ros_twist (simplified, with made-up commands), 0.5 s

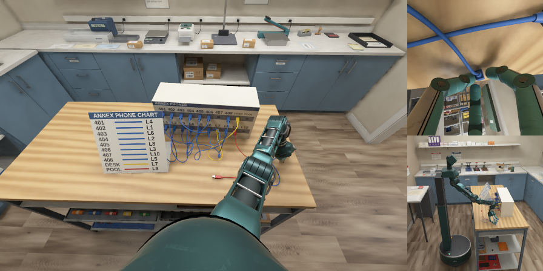R 548 -406 25, 26 -56 -79, 85 -25 46, 18, tips 0 -8 153, 24 14 153, -14 8 153. Base. Head 0 50. Camera 107 0 693, 64 0 -77, 0 -100 0

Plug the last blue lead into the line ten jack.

twist: {linear: {x: 0.000, y: 0.000, z: 0.000}, angular: {x: 0.00, y: 0.00, z: 0.00}}
gripper: {position: 0.000}
thumb: {thumb_x: 0.000, thumb_y: 0.000, thumb_z: 0.000}
index: {index_x: -0.034, index_y: -0.018, index_z: -0.005}
middle: {middle_x: 0.000, middle_y: 0.000, middle_z: 0.000}
cmd_vel: {linear: {x: 0.000, y: 0.000}, angular: {z: 0.000}}
head: {pan: 0.00, tilt: 0.00}
